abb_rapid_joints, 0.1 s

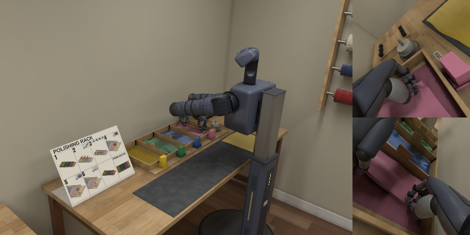R joints 63 9 -53 26 89 -77 -92, 643 -114 26, 0 0 -100, -9 100 1, 0, tips 16 48 120, 24 54 125, 5 36 119, -10 43 56, -22 42 51. L joints 72 8 -102 78 86 -37 -17, 477 -131 29, 0 0 -100, -9 100 0, 0, tips 18 -36 123, 23 -51 124, 7 -46 125, -10 -43 56, -22 -42 51. Torso joints 731. Base. Camera -887 1555 1009, 65 -66 -38, -71 -71 4
T_ROB_R: MoveAbsJ [63.4,9.4,-53.5,25.8,89.0,-77.5,-91.6], vmax, fine, tool0;
T_ROB_R: g_MoveTo 0.0;
T_ROB_R: Set_thumb [16.0,47.6,119.6];
T_ROB_R: Set_index [23.8,54.3,124.7];
T_ROB_R: Set_middle [5.1,36.1,119.2];
T_ROB_R: Set_ring [-10.0,43.1,55.8];
T_ROB_R: Set_little [-21.6,41.7,51.1];
T_ROB_L: MoveAbsJ [72.0,7.9,-102.1,77.6,85.7,-36.6,-17.4], vmax, fine, tool0;
T_ROB_L: g_MoveTo 0.0;
T_ROB_L: Set_thumb [18.2,-36.0,123.0];
T_ROB_L: Set_index [22.5,-51.4,124.0];
T_ROB_L: Set_middle [7.0,-45.7,124.7];
T_ROB_L: Set_ring [-10.4,-42.7,55.9];
T_ROB_L: Set_little [-21.8,-41.5,51.2];
Set_torso [731.3];
Set_base [0.0,0.0,0.0];

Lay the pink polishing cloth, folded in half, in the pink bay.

T_ROB_R: MoveAbsJ [63.9,9.3,-53.2,24.0,89.0,-78.0,-93.1], vmax, fine, tool0;
T_ROB_R: Set_thumb [17.8,57.1,115.1];
T_ROB_R: Set_index [21.3,43.7,120.0];
T_ROB_R: Set_middle [5.1,35.5,118.8];
T_ROB_R: Set_ring [-10.1,43.4,55.5];
T_ROB_R: Set_little [-21.2,41.7,51.1];
T_ROB_L: MoveAbsJ [71.5,6.9,-101.7,76.3,85.6,-36.2,-17.3], vmax, fine, tool0;
T_ROB_L: Set_thumb [17.5,-56.9,114.5];
T_ROB_L: Set_index [21.1,-43.1,120.6];
T_ROB_L: Set_middle [4.1,-35.1,118.1];
T_ROB_L: Set_ring [-10.6,-43.0,55.7];
T_ROB_L: Set_little [-21.3,-41.5,51.2];
